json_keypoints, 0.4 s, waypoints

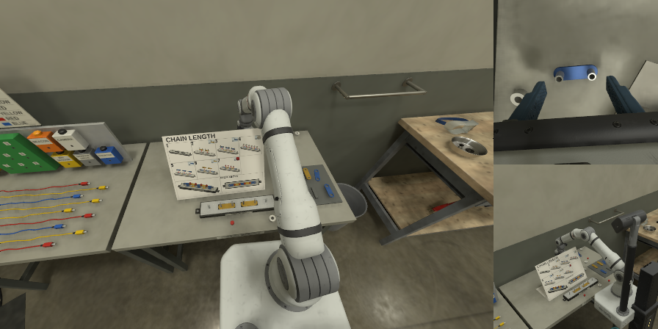R 723 87 920, 0 0 -100, -90 -43 0, 80. Base. Camera 1 144 1580, 64 -5 -77, -8 -100 0
{"arm": {"points": [723.0, 87.3, 1039.7, 768.3, 108.5, 919.7, 678.1, 65.3, 919.7]}, "base": [0.0, 0.0, 0.000]}

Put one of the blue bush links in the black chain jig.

{"arm": {"points": [722.7, 88.4, 1000.6, 764.4, 107.9, 880.6, 681.4, 68.2, 880.6]}, "base": [0.2, 0.0, 0.000]}
